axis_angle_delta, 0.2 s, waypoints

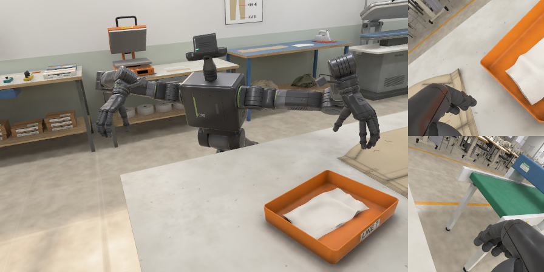R 584 -162 1004, 18 13 -97, 98 -4 18, 83, tips 15 -3 124, 21 96 126, 4 95 125, -13 96 121, -28 97 106. L 399 619 1002, -9 -11 -99, -62 -77 14, 96, tips 15 12 123, 21 -103 125, 4 -106 126, -12 -107 122, -28 -105 102. Camera 1380 584 1407, -83 -40 -39, -42 91 -6

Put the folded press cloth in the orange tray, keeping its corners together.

done
